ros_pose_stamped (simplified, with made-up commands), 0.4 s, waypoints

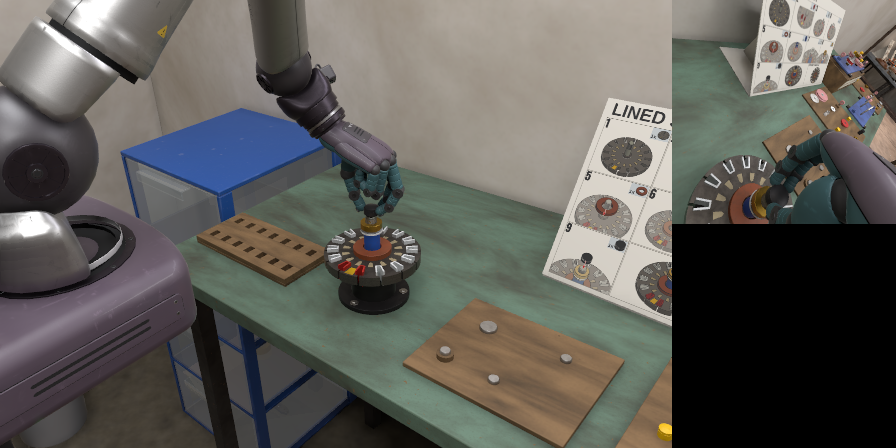R 512 -12 164, 0 0 -100, 42 -91 0, 16, tips 15 31 124, 25 61 125, 6 63 125, -10 43 56, -22 42 51. Base. Camera -128 -538 592, 64 60 -48, 66 -75 -6
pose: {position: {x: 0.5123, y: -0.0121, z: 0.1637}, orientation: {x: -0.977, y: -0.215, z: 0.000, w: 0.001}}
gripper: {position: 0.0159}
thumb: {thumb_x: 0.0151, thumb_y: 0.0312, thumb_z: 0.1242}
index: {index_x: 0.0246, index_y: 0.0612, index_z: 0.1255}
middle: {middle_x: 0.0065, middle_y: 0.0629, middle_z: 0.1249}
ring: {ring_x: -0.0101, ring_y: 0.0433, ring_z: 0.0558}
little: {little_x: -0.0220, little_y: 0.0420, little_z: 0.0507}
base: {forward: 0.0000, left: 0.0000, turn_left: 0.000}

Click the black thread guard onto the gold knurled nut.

pose: {position: {x: 0.5119, y: -0.0107, z: 0.1543}, orientation: {x: -0.977, y: -0.215, z: 0.000, w: 0.001}}
gripper: {position: 0.0010}
thumb: {thumb_x: 0.0169, thumb_y: 0.0482, thumb_z: 0.1190}
index: {index_x: 0.0222, index_y: 0.0520, index_z: 0.1224}
middle: {middle_x: 0.0062, middle_y: 0.0550, middle_z: 0.1219}
ring: {ring_x: -0.0104, ring_y: 0.0427, ring_z: 0.0560}
little: {little_x: -0.0214, little_y: 0.0416, little_z: 0.0510}
